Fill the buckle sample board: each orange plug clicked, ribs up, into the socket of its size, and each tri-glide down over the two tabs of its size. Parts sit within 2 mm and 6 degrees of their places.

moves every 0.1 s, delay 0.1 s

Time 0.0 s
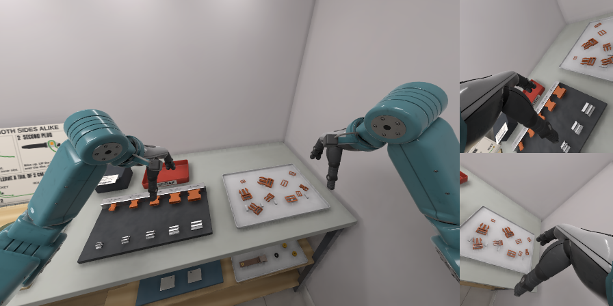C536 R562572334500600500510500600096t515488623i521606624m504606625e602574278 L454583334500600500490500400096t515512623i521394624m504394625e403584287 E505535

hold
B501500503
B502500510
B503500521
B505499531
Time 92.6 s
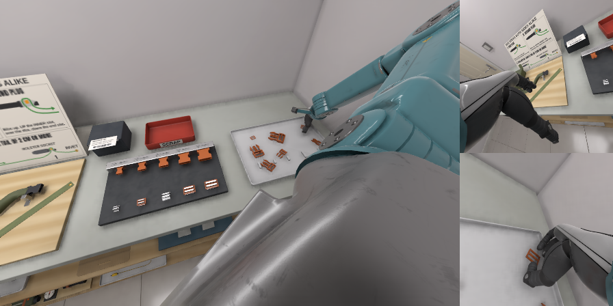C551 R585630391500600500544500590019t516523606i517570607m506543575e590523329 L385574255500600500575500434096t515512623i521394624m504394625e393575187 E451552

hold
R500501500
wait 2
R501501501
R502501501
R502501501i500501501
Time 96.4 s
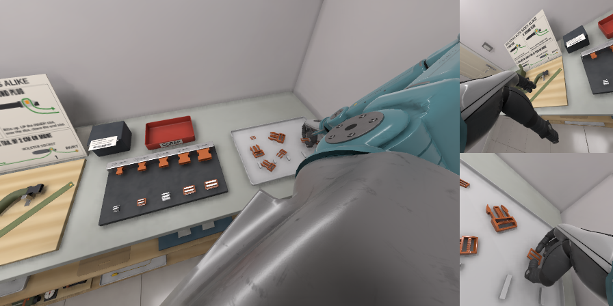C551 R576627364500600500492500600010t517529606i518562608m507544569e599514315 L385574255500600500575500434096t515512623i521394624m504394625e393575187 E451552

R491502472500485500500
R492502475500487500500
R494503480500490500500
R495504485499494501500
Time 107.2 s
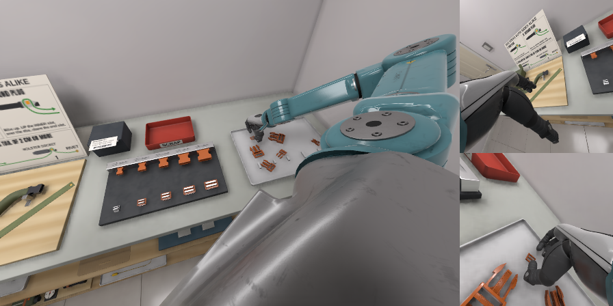C551 R523628376500600500454500589015t517525607i517568607m507543574e589536331 L385574255500600500575500434096t515512623i521394624m504394625e393576187 E451552

hold
R500502500
R501504500
R502506500
R501506501
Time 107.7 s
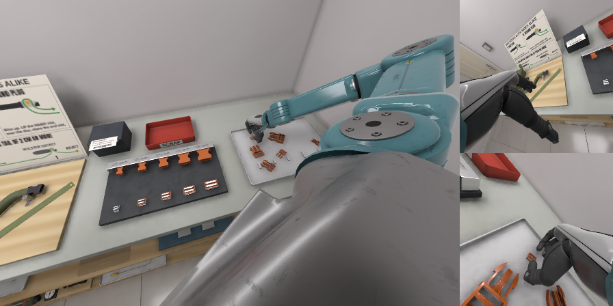C551 R524629376500600500454500589015t517525607i517568607m507543574e589537332 L385574255500600500575500434096t515512623i521394624m504394625e393576187 E451552

R500506501
R500505500
R500504500
R500503500
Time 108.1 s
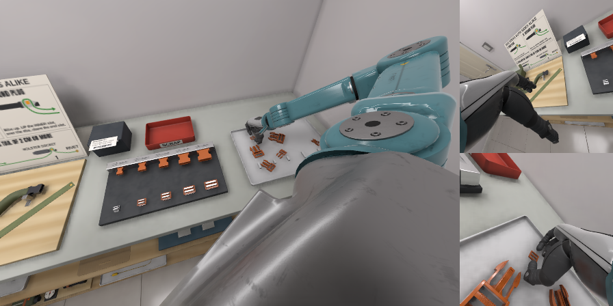C551 R524631376500600500454500589015t517525607i517568607m507543574e588537332 L385574255500600500575500434096t515512623i521394624m504394625e393576187 E451552

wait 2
Rt501505500i500496501
hold
Ri500496501
Ri500495500
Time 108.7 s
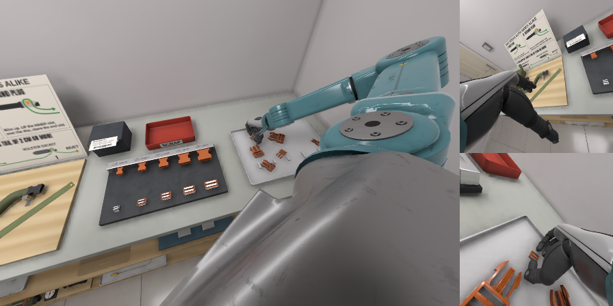C551 R524631376500600501454499589010t518529606i518565608m507543574e588537333 L385574255500600500575500434096t515512623i521394624m504394625e393576187 E451552

Rt500502500i501495500
Ri501495500
Rt500503500i501496500
Rt500501500i500500501
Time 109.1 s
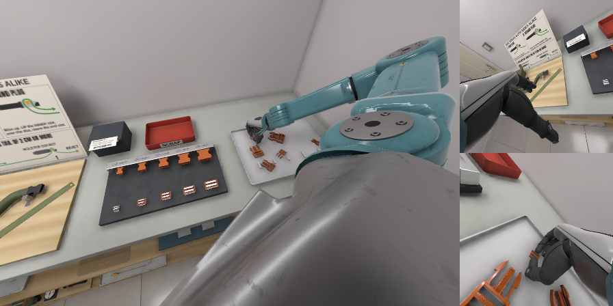C551 R524631376500600500454499589005t518531606i519560607m507543574e588537333 L385574255500600500575500434096t515512623i521394624m504394625e393576187 E451552

Rt500501499i500499499m500500499
Rt500502498i500497498m500500497
hold
Rt500503499i500496499m500500497
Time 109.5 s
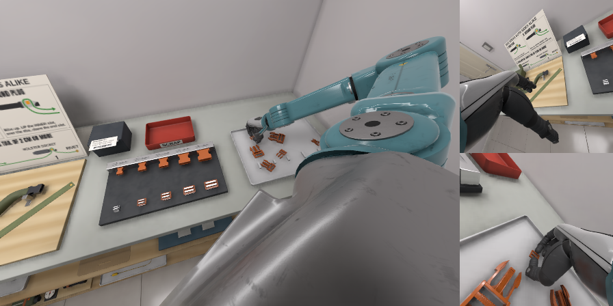C551 R524631376500600500454500589005t518532606i518560607m507543572e588537333 L385574255500600500575500434096t515512623i521394624m504394625e393576187 E451552

R501501500m500500497
Rm500500497
R501500500t500502499m500500497
R501498499m500500497
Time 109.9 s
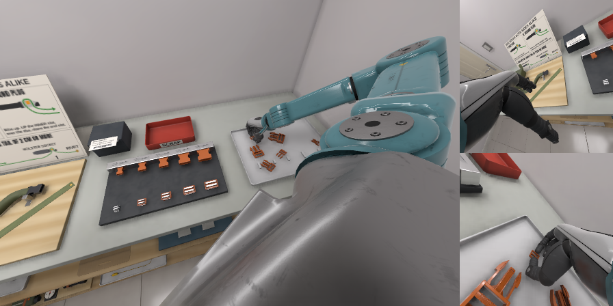C551 R524631376500600500454500589004t518532606i518560608m507543568e588537333 L385574255500600500575500434096t515512623i521394624m504394625e394576187 E451552

R500496499t500500499i501497499
R499493500m500501500
R499491500
R499491499i500498499m500500502
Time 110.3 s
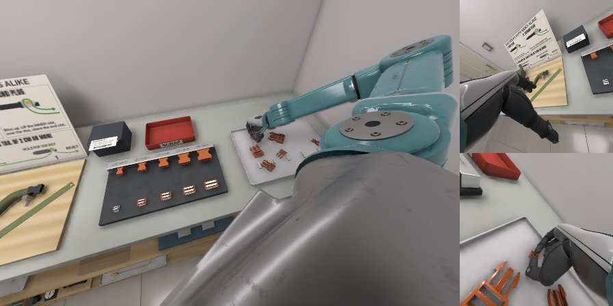C551 R524629376500600500454500589005t518531606i519559608m507544567e589536332 L385574255500600500575500434096t515512623i521394624m504394625e393576187 E451552

R499492497
R498492496e505500496
R498493497
R499497498
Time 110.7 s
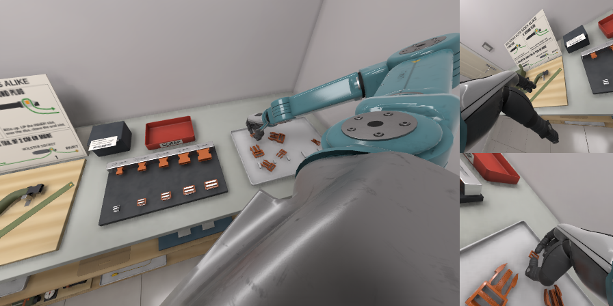C551 R523625374500600500454500589005t518531606i518559608m507544568e591536330 L385574255500600500575500434096t515512623i521394624m504394625e393576187 E451552

hold
hold
hold
R496498495
R491496489500501500500
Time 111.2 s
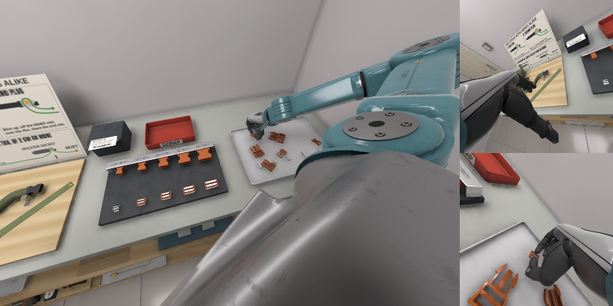C551 R523624374500600500454500589005t518531606i518559608m507544568e591535330 L385574255500600500575500434096t515512623i521394624m504394625e393575187 E451552

R486495482
R481495475500502500500
R476496469
R473496465500502500500
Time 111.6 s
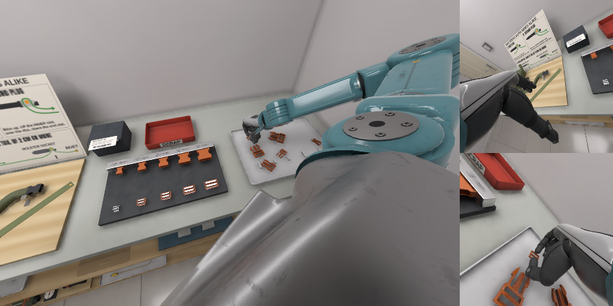C551 R516622365500600500456500590005t518531606i518559608m507544568e589537332 L385574255500600500575500434096t515512623i521394624m504394625e393575187 E451552

R473497463499502500500
R473497464499502500500
R471497466500503500500
R468497468e462519521
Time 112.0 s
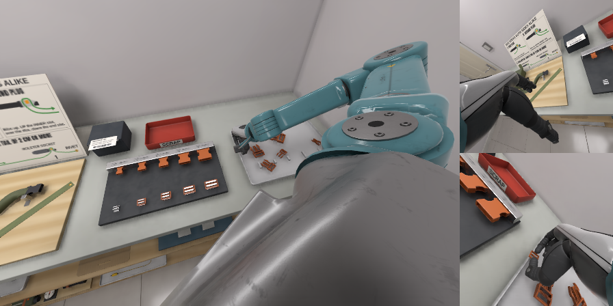C551 R504621349500600500459500591005t518531606i518559608m507544568e579543339 L385574255500600500575500434096t515512623i521394624m504394625e393575187 E451552

R466498471500502500500
R465499475500502499500
R463502475499502499500
R461503475500502500500
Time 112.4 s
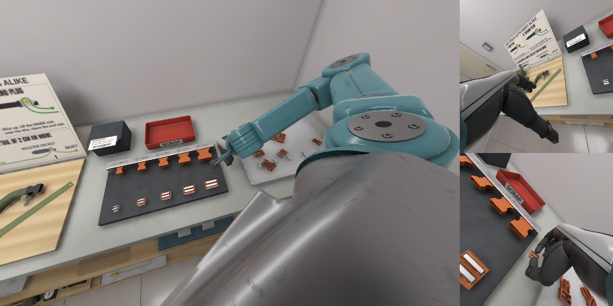C551 R490620337500600500462500592005t518531606i518559608m507544568e559552347 L385573255500600500575500434096t515512623i521394624m504394625e393575187 E451552

R459502477500503500500
R459501479500503500500
R459501481
R459502483500502500500e452511492
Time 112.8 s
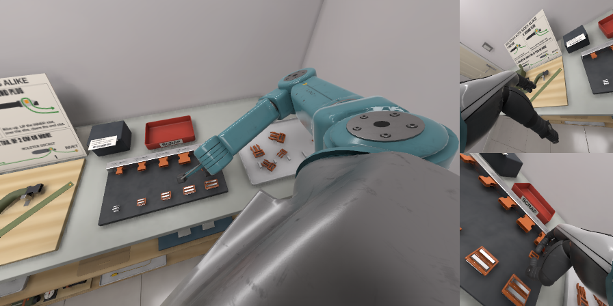C551 R472621327500600500465500594005t518531606i518559608m507544568e535561347 L385573255500600500575500434096t515512623i521394624m504394625e393575187 E451552

R459501484
R459501484500502501500
R458501484500502501500
R457500485e457504484
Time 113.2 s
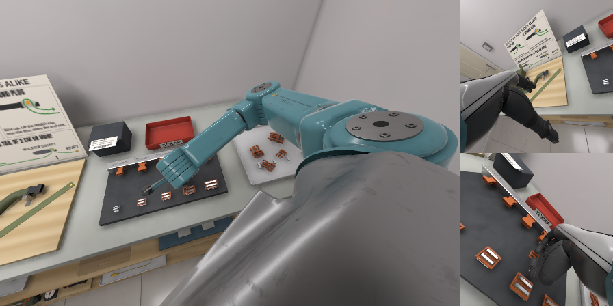C551 R454622321500600500468500595005t518531606i518559608m507544568e515566342 L385575255500600500575500434096t515512623i521394624m504394625e393576187 E451552

R457500485500501500500
R459500485500502500500
R460500482500502501500
R462500479e465500475
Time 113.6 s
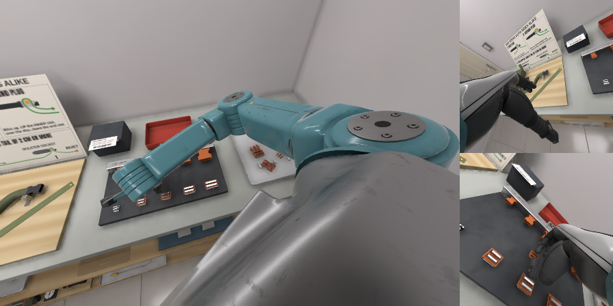C551 R436622314501600500471500596005t518531606i518559608m507544568e498567333 L385574255500600500575500434096t515512623i521394624m504394625e393575187 E451552

R463500475
R464499474500501501500
R467500475
R471501477
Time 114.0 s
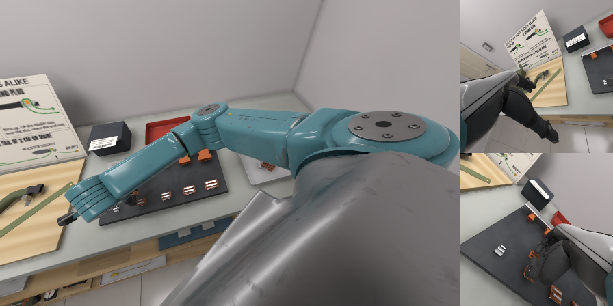C551 R419622303500600500472500596005t518531606i518559608m507544568e484567320 L385574255500600500575500434096t515512623i521394624m504394625e393575187 E451552

R479503483
R486505489
R493504495
hold
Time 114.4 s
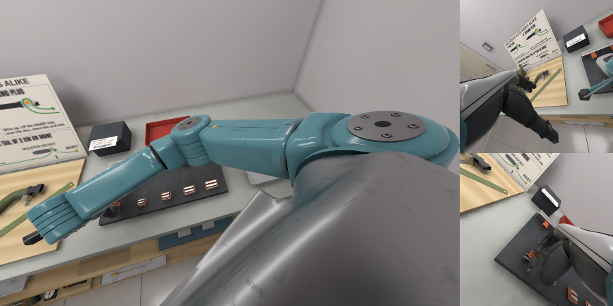C551 R411623297500600500472500596005t518531606i518559608m507544568e479567312 L385574255500600500575500434096t515512623i521394624m504394625e393575187 E451552

hold
hold
R500501499e498497500
R500501498
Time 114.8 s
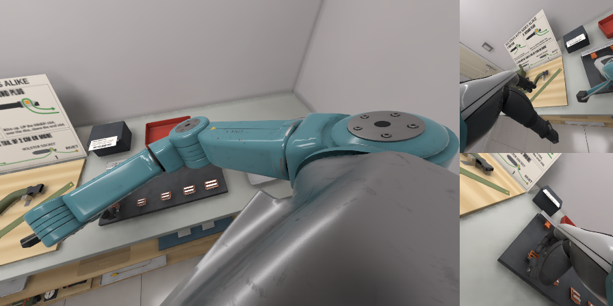C551 R411624297500600500472500596005t518531606i518559608m507544568e479567312 L385574255500600500575500434096t515512623i521394624m504394625e393575187 E451552

R500501498
R500501499
hold
hold
R500502500
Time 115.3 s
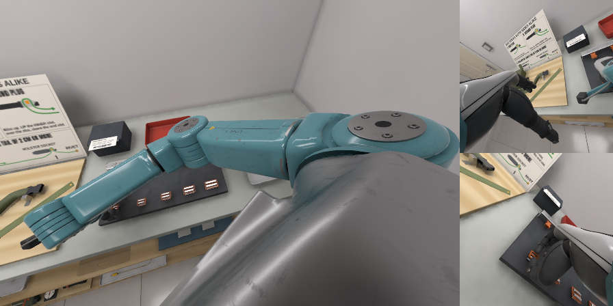C551 R411624296500600500472500596005t518531606i518559608m507544568e479567312 L385574255500600500575500434096t515512623i521394624m504394625e393575187 E451552

R500503500
R500503499
R500502499
R500502500
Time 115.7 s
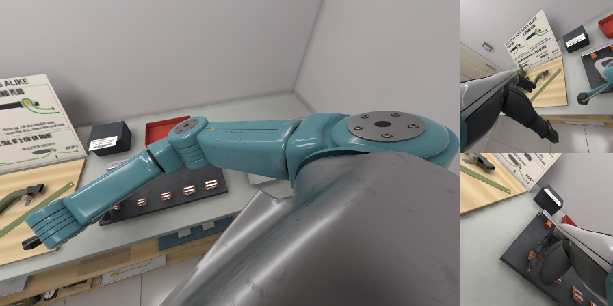C551 R411625296500600500472500596005t518531606i518559608m507544568e479567312 L385574255500600500575500434096t515512623i521394624m504394625e393575187 E451552

R500503500
R500503500
R500502500
hold
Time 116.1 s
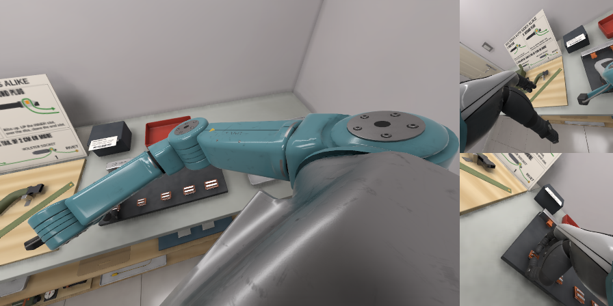C551 R411626296500600500472500596005t518531606i518559608m507544568e479568311 L385574255500600500575500434096t515512623i521394624m504394625e393575187 E451552

R500501500
hold
hold
Rt499501500
Rt499500500i500499500
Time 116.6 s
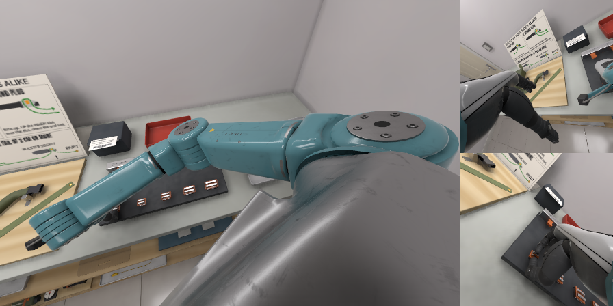C551 R411626296500600500472500596006t518531606i518560608m507544568e479568311 L385574255500600500575500434096t515512623i521394624m504394625e393575187 E451552

Rt500499500i500501500
Rt500498500i500502500
Rt501497500i500503500
Rt500497500i499503500
Rt499493502i499508500m500500502
Rt499493501i499509500m500500504
Rt499495500m500500504
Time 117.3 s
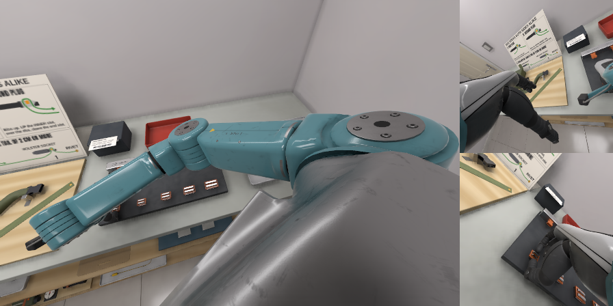C551 R411626296500600500472500596014t517525607i517566608m507543570e479568311 L385574255500600500575500434096t515512623i521394624m504394625e393575187 E451552

Rm500500503
Rm500500502
hold
hold
R500497500
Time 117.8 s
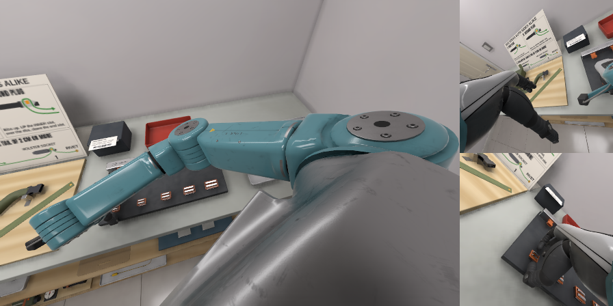C551 R411626296500600500472500596020t517522607i517571608m507543574e479568311 L385574255500600500575500434096t515512623i521394624m504394625e393575187 E451552

R500494500
R500490500
R500488501
R501486502500499499500
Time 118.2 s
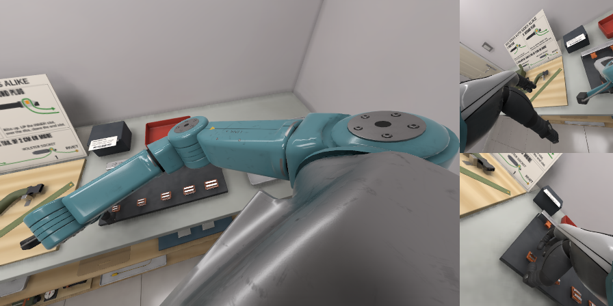C551 R411622296500600500472500596020t517522607i517571608m507543574e479566312 L385574255500600500575500434096t515512623i521394624m504394625e393575187 E451552

R502485503500497499500
R504485506500496500500
R506488507500496500500
R506491505500497500500
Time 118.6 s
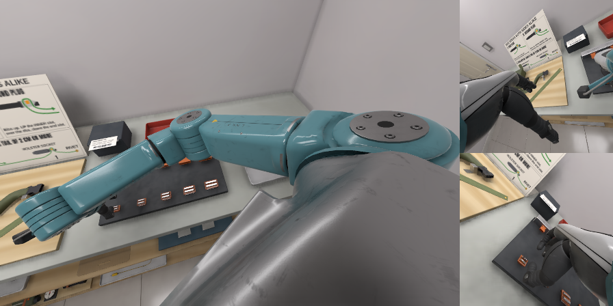C551 R413616298500600500467500595020t517522607i517571608m507543574e480564317 L385574255500600500575500434096t515512623i521394624m504394625e393575187 E451552

R505494503500498500500
hold
hold
R500500500
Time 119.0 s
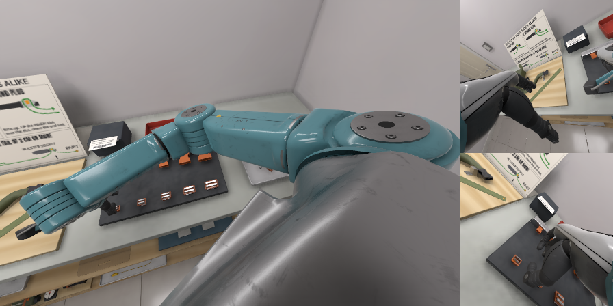C551 R414615299500600500466500594020t517522607i517571608m507543574e482563319 L385574255500600500575500434096t515512623i521394624m504394625e393575187 E451552

hold
Ri500501500
Rt500498504i499504506m499500505
Rt501490513i500514515m498505523
Rt502477517i501526516m498527543
Rt498470512i507527510m501552545
Rt499477504i506517502m503553528
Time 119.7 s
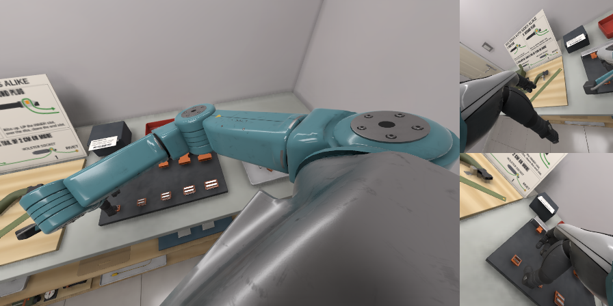C551 R414615299500600500466500594052t518507622i518594624m505554607e482563319 L385574255500600500575500434096t515512623i521394624m504394625e393575187 E451552

Rt498488500i503505500m501535510
Rt499495499i502502499m500520500
hold
Rm500506499
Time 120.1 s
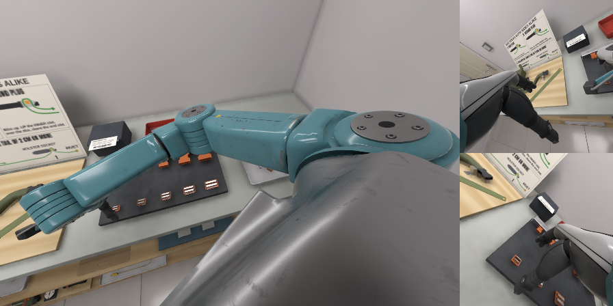C551 R414615299500600500466500594096t516489623i523602625m506603626e482563319 L385574255500600500575500434096t515512623i521394624m504394625e393575187 E451552

hold
hold
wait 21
R506500502500497500500t500508501i501499500m500496500
R513500506500494500500t500513501i501494500m500491500e511497516
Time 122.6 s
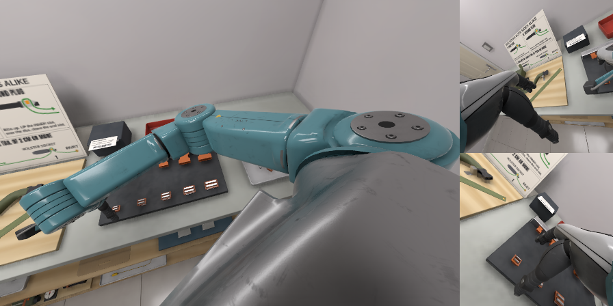C551 R415615299500600500464500593096t515490623i523601626m507606625e482563320 L385574255500600500575500434096t515512623i521394624m504394625e393575187 E451552

R522499512500491500500t500515501i500492499m500488500
R529498516500489500500t500513500i500494499m500488500
R536500518500486500500t500513500i500493499m500488500
R539501519500484499500t500507500i500489500m500488500
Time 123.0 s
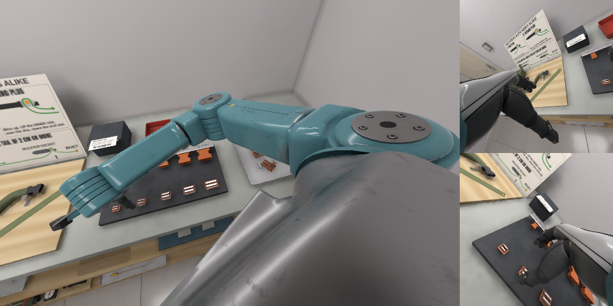C551 R427614305499600500449499586069t516507624i524592626m507591625e495562332 L385574255500600500575500434096t515512623i521394624m504394625e393575187 E451552

R539500521500483499500t500503500i500501500m500497500e547490533
R538498522500483500500t500512499i500496500m500496500
R538499521499483500500t499501500
R538500519499483499500t500501500i500497500m500495500
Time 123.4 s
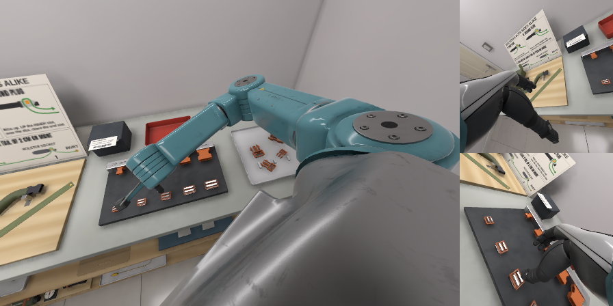C551 R444614314499600500429499570054t515516624i524585626m506584625e517558345 L385574255500600500575500434096t515512623i521394624m504394625e393575187 E451552

R539501518500483499500i500496500e556485515
R539501518500484500500t501509499i500496500m500496499
R540500517500484500500t501520497i499491499m500492498
R540500516500483499500t500499500i500500499m500499500
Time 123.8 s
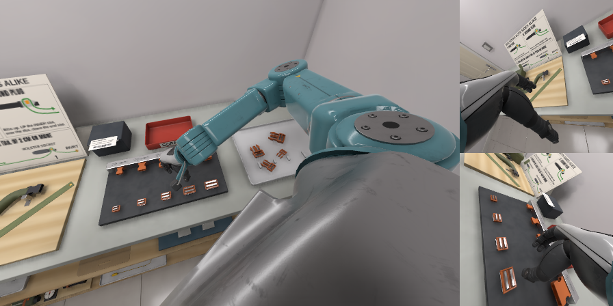C551 R461614322499600500413499550043t516522624i523580625m506579624e543552350 L385574255500600500575500434096t515512623i521394624m504394625e393575187 E451552

R539500515500483499500t499491501i500501500m500502501
R538500514499483500500
R537501514499483500500
R537501516500483499500
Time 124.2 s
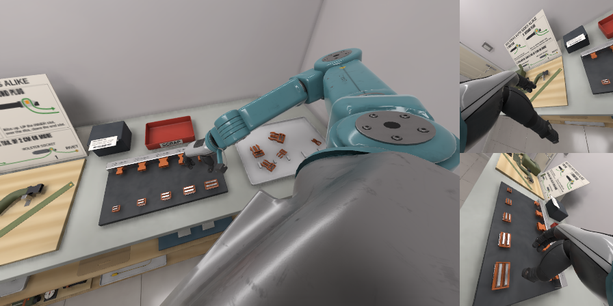C551 R477614328500600500403500526052t515513624i523581625m506581625e567545345 L385574255500600500575500434096t515512623i521394624m504394625e393575187 E451552

R538501517500483499500
R538499518500483500500
R540499519500484500500
R541500519500484500500
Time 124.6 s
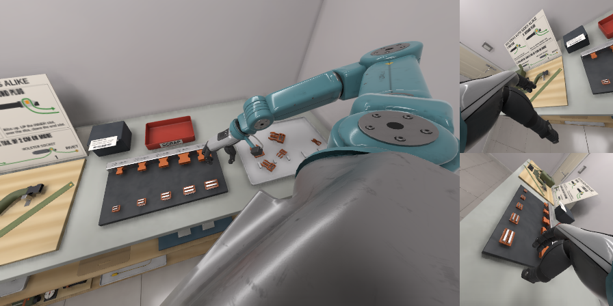C551 R494614336500600500400500502053t515513625i523581625m506581625e585539335 L385574255500600500575500434096t515512623i521394624m504394625e393575187 E451552

R542503520500484500500
R543505521500484499500
R542506522500484499500e514499485
R540508521500485500500 Le500499499
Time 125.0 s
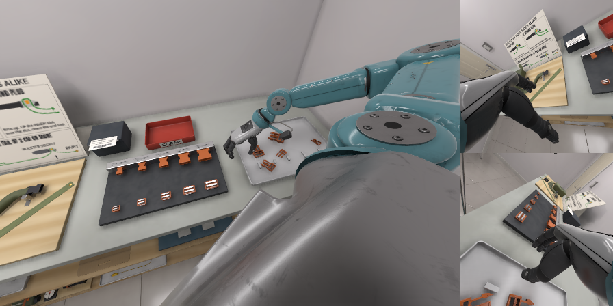C551 R513616345500600500402500479053t515513625i523581625m506581625e594536327 L385574255500600500575500434096t515512623i521394624m504394625e393576187 E451552

R534510517500486500500e506503494
R528511513500489500500
R520513508500493500500
R512512506500496500500
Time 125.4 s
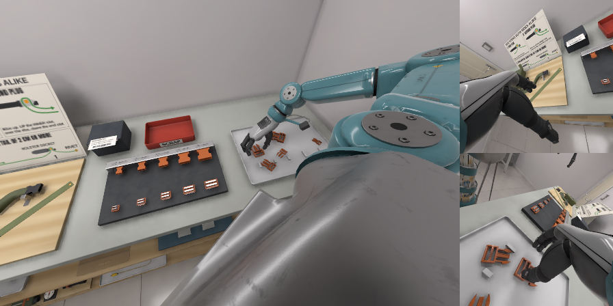C551 R525620351499600500407499464053t515513625i523581625m506581625e595536325 L385573255500600500575500434096t515512623i521394624m504394625e393575187 E451552

R506508503
hold
hold
hold
R499501500
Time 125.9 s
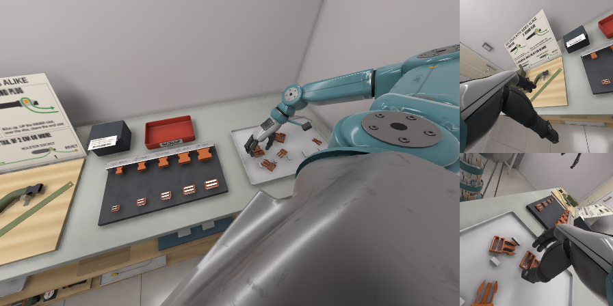C551 R527622351499600500407499463053t515513625i523581625m506581625e595537326 L385573255500600500575500434096t515512623i521394624m504394625e393575187 E451552

R500503500
R501504500
R501505500
R500505500
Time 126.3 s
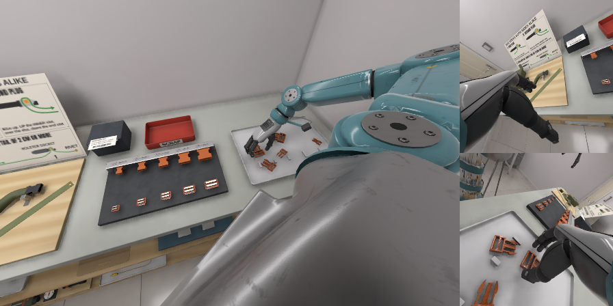C551 R527623351500600500407500463053t515513625i523581625m506581625e594537326 L385573255500600500575500434096t515512623i521394624m504394625e393575187 E451552

R500505501
R501503500
R501502500
hold
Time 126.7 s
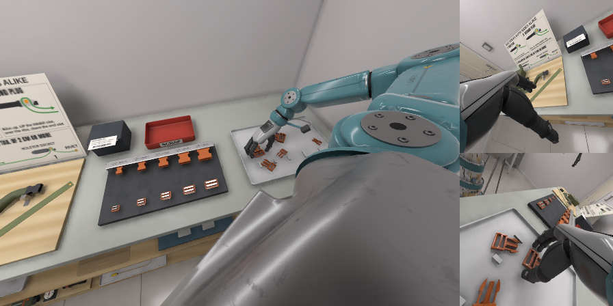C551 R527625352500600500407500463053t515513625i523581625m506581625e594537327 L385573255500600500575500434096t515512623i521394624m504394625e393575187 E451552

hold
hold
R499500499t500502500
Rt501508500i500497500m500497500
Rt500503500i500498500m500498500
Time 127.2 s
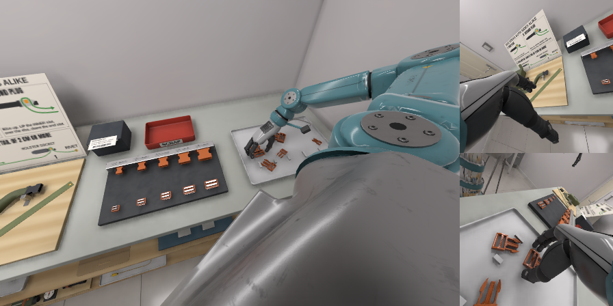C551 R527625351500600500407500463050t515515625i523581625m506580625e594537327 L385573255500600500575500434096t515512623i521394624m504394625e393575187 E451552

Rt500504500i500498500m500498500
Rt500498500i500498500m500499500
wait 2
Rt500505500i500495500m500495500
Rt500505500
Rt500505500i500495500m500495500
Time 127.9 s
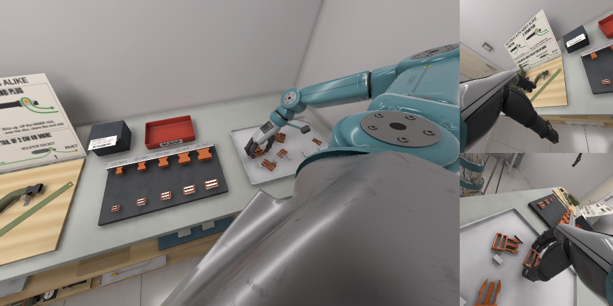C551 R527625351500600500407500463043t515518625i523576625m506576625e594537327 L385573255500600500575500434096t515512623i521394624m504394625e393575187 E451552

Rt500500499i500498500m500498500
Rt500509498i500496499m500496499
Rt501520495i499492498m500492497
Rt502527493i499488497m499488496
